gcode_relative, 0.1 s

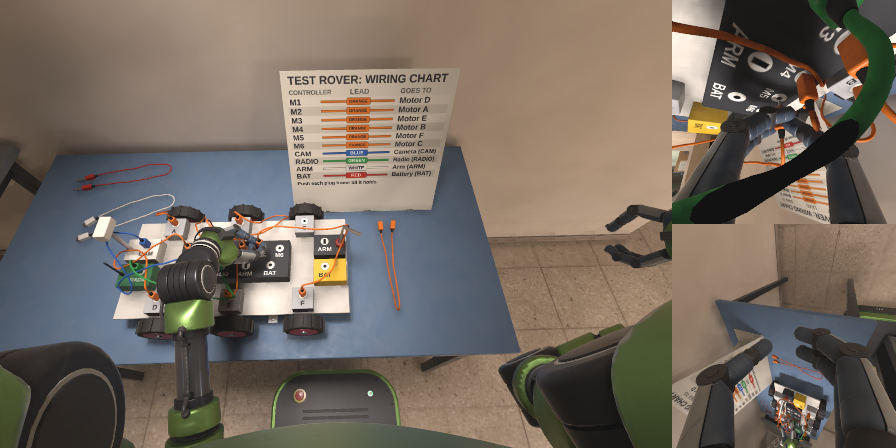R 375 -558 1086, 41 19 -89, -91 -4 -42, 24, tips 0 -22 145, 12 20 147, -12 20 146. L 452 184 949, 43 -46 -78, 82 55 14, 0, tips 0 7 143, 12 3 142, -12 -15 148. Base. Head -1 60. Camera 98 -3 1647, 50 -1 -87, -3 -100 0

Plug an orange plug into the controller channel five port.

T1 G91 G1 X0.0 Y0.0 Z0.0 A0.0 B0.0 C0.0 S24.3
T2 G91 G1 X0.4 Y-0.2 Z-2.6 A0.0 B0.0 C0.0 S0.4
